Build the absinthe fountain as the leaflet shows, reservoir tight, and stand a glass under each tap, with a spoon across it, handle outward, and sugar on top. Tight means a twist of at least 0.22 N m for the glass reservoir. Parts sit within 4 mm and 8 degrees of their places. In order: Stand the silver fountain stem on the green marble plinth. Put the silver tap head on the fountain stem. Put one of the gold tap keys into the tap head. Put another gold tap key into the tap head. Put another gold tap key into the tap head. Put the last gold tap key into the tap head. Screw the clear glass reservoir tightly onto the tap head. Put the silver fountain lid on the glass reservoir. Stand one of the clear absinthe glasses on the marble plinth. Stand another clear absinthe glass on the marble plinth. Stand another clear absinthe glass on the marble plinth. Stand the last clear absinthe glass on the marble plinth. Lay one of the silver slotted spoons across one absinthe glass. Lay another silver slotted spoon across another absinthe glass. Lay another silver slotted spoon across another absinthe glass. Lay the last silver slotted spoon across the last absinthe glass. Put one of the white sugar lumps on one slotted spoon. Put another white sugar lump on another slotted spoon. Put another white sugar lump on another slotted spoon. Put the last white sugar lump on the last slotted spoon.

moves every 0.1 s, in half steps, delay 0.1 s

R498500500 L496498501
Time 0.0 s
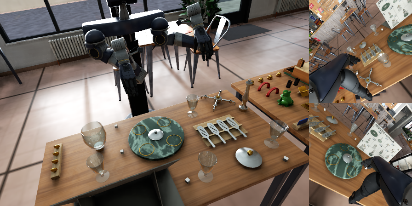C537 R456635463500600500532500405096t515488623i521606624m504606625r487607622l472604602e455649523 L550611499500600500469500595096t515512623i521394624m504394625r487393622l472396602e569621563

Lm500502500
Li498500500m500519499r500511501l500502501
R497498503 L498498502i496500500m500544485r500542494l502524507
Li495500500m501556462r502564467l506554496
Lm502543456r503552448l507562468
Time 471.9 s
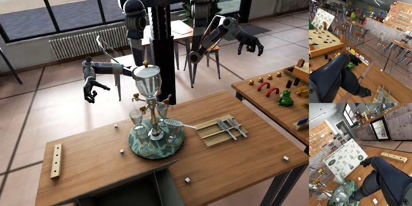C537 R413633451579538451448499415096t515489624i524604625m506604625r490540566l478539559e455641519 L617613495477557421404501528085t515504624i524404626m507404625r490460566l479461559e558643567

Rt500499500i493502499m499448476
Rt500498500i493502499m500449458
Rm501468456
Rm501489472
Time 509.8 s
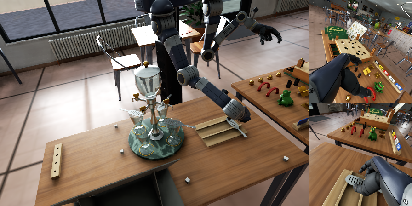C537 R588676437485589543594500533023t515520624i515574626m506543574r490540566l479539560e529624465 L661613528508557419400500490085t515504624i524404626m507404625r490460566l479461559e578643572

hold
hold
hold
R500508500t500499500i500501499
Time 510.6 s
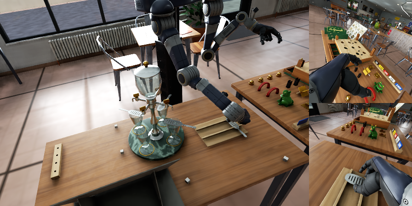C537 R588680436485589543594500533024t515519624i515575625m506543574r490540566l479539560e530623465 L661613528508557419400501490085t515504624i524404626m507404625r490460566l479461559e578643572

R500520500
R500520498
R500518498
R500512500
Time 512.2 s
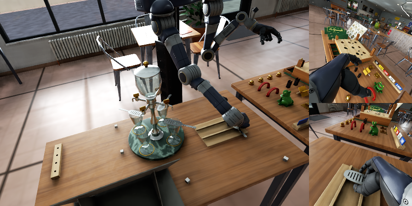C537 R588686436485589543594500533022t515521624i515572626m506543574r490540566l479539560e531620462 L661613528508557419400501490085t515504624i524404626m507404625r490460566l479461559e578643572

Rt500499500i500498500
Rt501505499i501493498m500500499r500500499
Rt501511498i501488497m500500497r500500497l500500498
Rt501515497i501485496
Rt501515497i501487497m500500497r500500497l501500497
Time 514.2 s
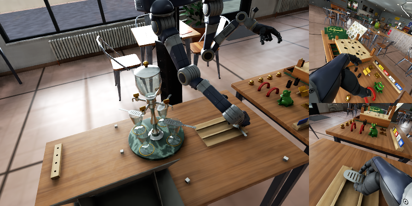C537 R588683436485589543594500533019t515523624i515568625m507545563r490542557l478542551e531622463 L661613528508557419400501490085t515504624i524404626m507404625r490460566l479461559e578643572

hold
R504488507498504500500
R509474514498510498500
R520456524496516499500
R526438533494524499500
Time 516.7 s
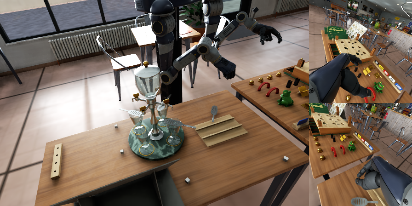C537 R587638480519594528583500444000t515539625i516554626m507543574r490540566l479539560e505643506 L661613528508557419400501490085t515504624i524404626m507404625r490460566l479461559e578643572

Rt500500499i500500499
Rt499489502i498512502
Rt500474503i498528503
Rt500460501i498542500
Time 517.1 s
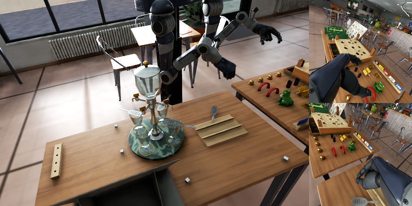C537 R587638480519594528583500444000t515538625i516555626m507543574r490540566l479539560e505643505 L661613528508557419400501490085t515504624i524404626m507404625r490460566l479461559e578643572

Rt501463498i500540496
Rt500473496
Rt500483496i501515496
hold
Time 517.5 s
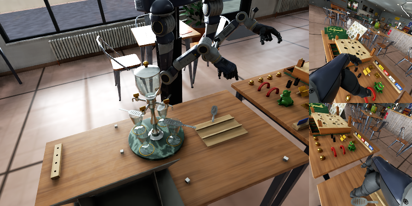C537 R587638480519594528583500444060t515497625i515600625m507543574r490540566l479539560e505643505 L661613528508557419400501490085t515504624i524404626m507404625r490460566l479461559e578643572

hold
hold
hold
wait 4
R494508499496498501500t500512502i500494501
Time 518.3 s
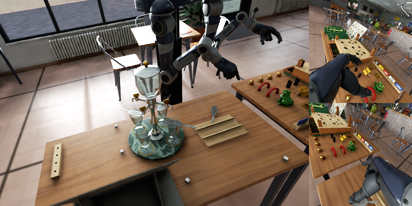C537 R587638480519594528583500444071t515488623i516604624m507543574r490540566l479539560e505643505 L661613528508557419400501490085t515504624i524404626m507404625r490460566l479461559e578643572

R489520496494496501500t500517501i499488501
R483540489491492504500t500517498i500488501
R478558484489488506500t500512492i500493499
R474568483487486507500t501512483i500492490
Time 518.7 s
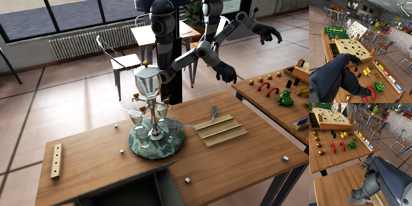C537 R585645478516596524585499448047t515505623i515591626m507543574r490540566l479539560e501643508 L661613528508557419400501490085t515504624i524404626m507404625r490460566l479461559e578643572

R472570483485486505500t501509486i500489485
R470568484483486506500t500504491i501489483
R470568484483486508500t499504496i500495491
R470570484485486507500i501497496
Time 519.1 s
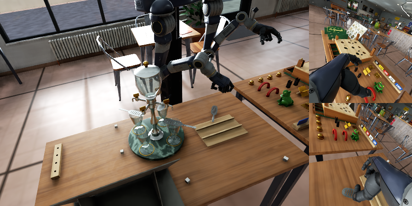C537 R579660473509599515591498458031t516515608i516578610m507543574r490540566l479539560e493643514 L661613528508557419400501490085t515504624i524404626m507404625r490460566l479461559e578643572

R470572486485486507500t500501500i499500500
R472568485485488507500t501504499i501496498m500500498r500500498l500500498
R475562487485488505500t500501500i500498499m499500500r501500500l500500499
R481544490489490504500t501505499i501495499m500500499r500500499l500500499
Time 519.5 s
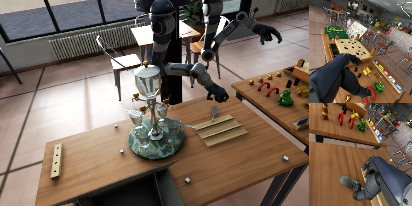C537 R572676470502600504594500467026t516518607i516576607m507543573r490540565l479539559e487641519 L661613528508557419400501490085t515504624i524404626m507404625r490460566l479461559e578643572

R489526494493494504500t500499500i500500501m500500501r500500501l500500501
R495512497
hold
Ri500501500
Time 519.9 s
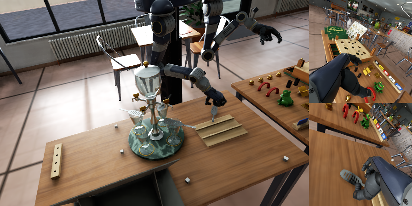C537 R570681468500600500596500471024t516519606i516574608m506543574r490540566l479539559e485640521 L661613528508558419400501490085t515504624i524404626m507404625r490460566l479461559e578643572

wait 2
R496508501
R495518497
R497524495
R499522494
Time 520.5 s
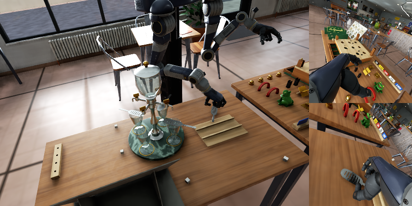C537 R570683468500600500596500471026t516518606i516575608m506543574r490540566l479539560e485640521 L661613528508557419400501490085t515504624i524404626m507404625r490460566l479461559e578643572

R497522497
R497522497
R497522497
R497520497
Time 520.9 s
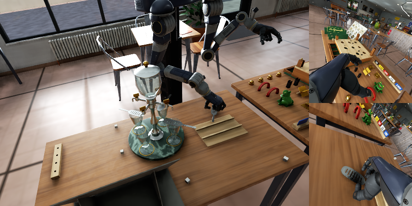C537 R570688467500600500596500471026t516518606i516575608m506543574r490540566l479539560e485640521 L661613528508557419400501490085t515504624i524404626m507404625r490460566l479461559e578643572

hold
R498504498
R498500500
hold
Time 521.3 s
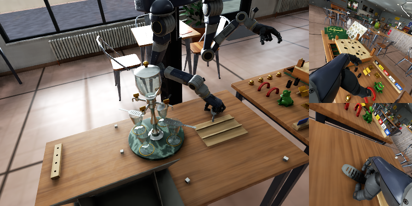C537 R570691466500600500596500471026t516518606i516575608m506543574r490540566l479539560e485640521 L661613528508557419400501490085t515504624i524404626m507404625r490460566l479461559e578643572

hold
R500502500
R500504500
R500504500
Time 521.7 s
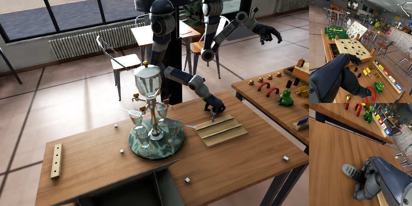C537 R570692466500600500596500471026t516518606i516575608m506543574r490540566l479539560e485640521 L661613528508557419400501490085t515504624i524404626m507404625r490460566l479461559e578643572

R500506502
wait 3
R498502500
hold
hold
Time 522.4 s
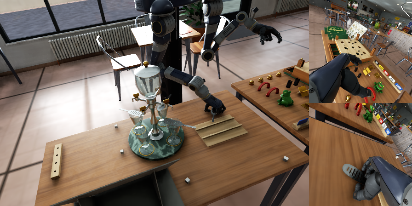C537 R570693466500600500596500471026t516518606i516575607m506543574r490540566l479539560e485640521 L661613528508557419400501490085t515504624i524404626m507404625r490460566l479461559e578643572

R498502500t500504500i500496500
Rt500505500i500495500
hold
Ri501495501
Ri501496501
Rt500498500i500500501
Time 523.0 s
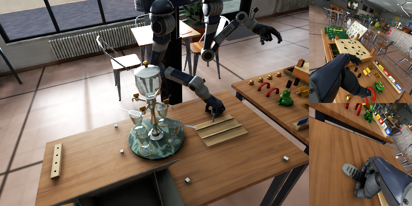C537 R570693466500600500596500471019t516523606i517570607m506543574r490540566l479539560e485640521 L661613528508557419400501490085t515504624i524404626m507404625r490460566l479461559e578643572

Rt500499499i500499499m500500499r500500499l500500499
Rt500501499i500498499m500500497r500500497l500500497
Ri500497499l501500497
Rt500503500i500496500m500500497r500500497
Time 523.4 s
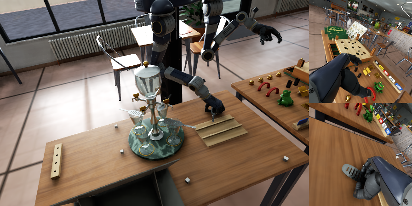C537 R570693466500600500596500471019t516522606i517569607m506543573r490540565l479539558e485640521 L661613528508557419400501490085t515504624i524404626m507404625r490460566l479461559e578643572

Rm500500497r500500497l501501498
Rt501503499i501496499m500500497l500500498
Rm500500497r500500497l500500498
Rm500500497r500500497l500500498
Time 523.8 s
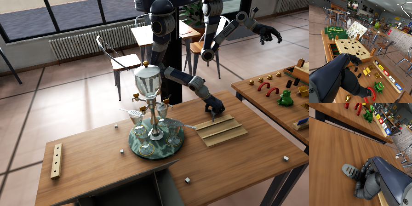C537 R570693466500600500596500471018t516523606i517568607m506543569r490540561l479540555e485640521 L661613528508557419400501490085t515504624i524404626m507404625r490460566l479461559e578643572

Rm500500497r500501498l500501498
hold
R498494500
R498486500m500501499r500501499l500501499
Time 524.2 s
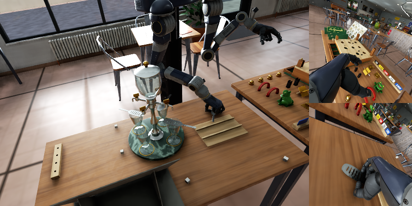C537 R570693466500600500596500471017t517524606i518568607m506543566r490541559l479540553e485640521 L661613528508557419400501490085t515504624i524404626m507404625r490460566l479461559e578643572

R500482500
R500480500
hold
hold
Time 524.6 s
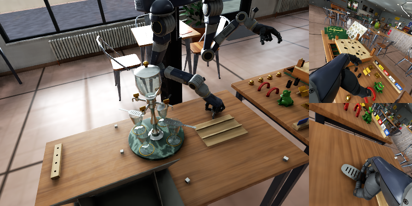C537 R570690466500600500596500471017t517524606i518568607m506544565r490541558l478541552e485640521 L661613528508557419400501490085t515504624i524404626m507404625r490460566l479461559e578643572

R498498500
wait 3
Rt498501499r500501499
hold
hold
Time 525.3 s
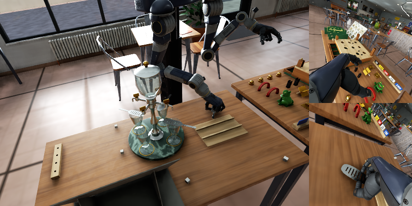C537 R570689466500600500596500471017t517524606i518568607m506544565r490542557l478541552e486640521 L661613528508557419400501490085t515504624i524404626m507404625r490460566l479461559e578643572

hold
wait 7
Rt500502499i500496499
hold
hold
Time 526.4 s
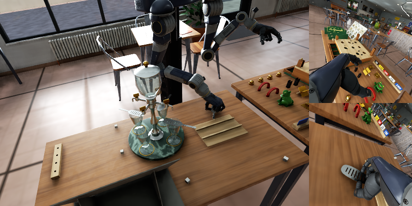C537 R570689466500600500596500471017t516524606i518568607m506544565r490542557l478541552e486640521 L661613528508557419400501490085t515504624i524404626m507404625r490460566l479461559e578643572

hold
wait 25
R498492502
R500482502
R501468504
